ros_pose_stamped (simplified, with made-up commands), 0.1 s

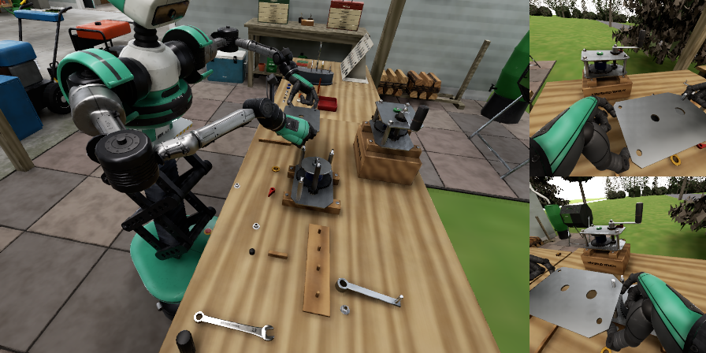R 513 65 1020, -12 63 -77, 98 18 0, 38, tips 14 10 114, 15 84 116, 6 44 74, -10 40 66, -22 39 59. L 479 272 1024, 11 -63 -77, -98 -19 1, 41, tips 14 -9 117, 15 -86 119, 6 -44 74, -10 -40 66, -21 -39 60. Base. Camera 662 -687 1447, -24 74 -62, 93 35 5
right_pose: {position: {x: 0.5129, y: 0.0651, z: 1.0197}, orientation: {x: -0.604, y: -0.720, z: -0.217, w: 0.263}}
right_gripper: {position: 0.0384}
right_thumb: {thumb_x: 0.0142, thumb_y: 0.0104, thumb_z: 0.1143}
right_index: {index_x: 0.0150, index_y: 0.0838, index_z: 0.1155}
right_middle: {middle_x: 0.0061, middle_y: 0.0438, middle_z: 0.0739}
right_ring: {ring_x: -0.0100, ring_y: 0.0401, ring_z: 0.0658}
right_little: {little_x: -0.0218, little_y: 0.0391, little_z: 0.0594}
left_pose: {position: {x: 0.4786, y: 0.2725, z: 1.0240}, orientation: {x: 0.724, y: -0.599, z: 0.261, w: 0.220}}
left_gripper: {position: 0.0412}
left_thumb: {thumb_x: 0.0143, thumb_y: -0.0086, thumb_z: 0.1175}
left_index: {index_x: 0.0153, index_y: -0.0859, index_z: 0.1194}
left_middle: {middle_x: 0.0062, middle_y: -0.0437, middle_z: 0.0742}
left_ring: {ring_x: -0.0099, ring_y: -0.0400, ring_z: 0.0664}
left_little: {little_x: -0.0209, little_y: -0.0392, little_z: 0.0596}
base: {forward: 0.0000, left: 0.0000, turn_left: 0.000}

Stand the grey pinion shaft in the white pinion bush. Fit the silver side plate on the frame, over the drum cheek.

right_pose: {position: {x: 0.5239, y: 0.0495, z: 1.0233}, orientation: {x: -0.600, y: -0.723, z: -0.218, w: 0.263}}
right_gripper: {position: 0.0379}
right_thumb: {thumb_x: 0.0162, thumb_y: 0.0094, thumb_z: 0.1143}
right_index: {index_x: 0.0165, index_y: 0.0828, index_z: 0.1164}
right_middle: {middle_x: 0.0063, middle_y: 0.0439, middle_z: 0.0737}
right_ring: {ring_x: -0.0099, ring_y: 0.0404, ring_z: 0.0656}
right_little: {little_x: -0.0215, little_y: 0.0391, little_z: 0.0594}
left_pose: {position: {x: 0.4910, y: 0.2507, z: 1.0266}, orientation: {x: 0.722, y: -0.601, z: 0.263, w: 0.219}}
left_gripper: {position: 0.0427}
left_thumb: {thumb_x: 0.0168, thumb_y: -0.0080, thumb_z: 0.1176}
left_index: {index_x: 0.0169, index_y: -0.0867, index_z: 0.1196}
left_middle: {middle_x: 0.0062, middle_y: -0.0437, middle_z: 0.0743}
left_little: {little_x: -0.0208, little_y: -0.0392, little_z: 0.0597}
base: {forward: 0.0001, left: 0.0000, turn_left: 0.000}
